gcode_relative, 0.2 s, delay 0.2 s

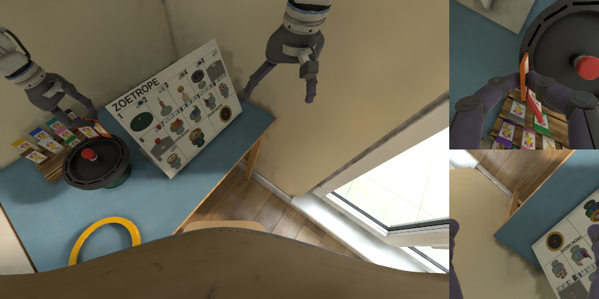R 391 -118 1043, 0 0 -100, 0 100 0, 126, tips 0 -74 146, 0 74 147. L 423 389 925, 3 -19 -98, -98 18 -6, 0, tips 0 7 146, 0 -8 147. Base. Camera 91 2 1329, 50 0 -86, 0 -100 0

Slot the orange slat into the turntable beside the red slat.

T2 G91 G1 X-0.3 Y0.0 Z-4.9
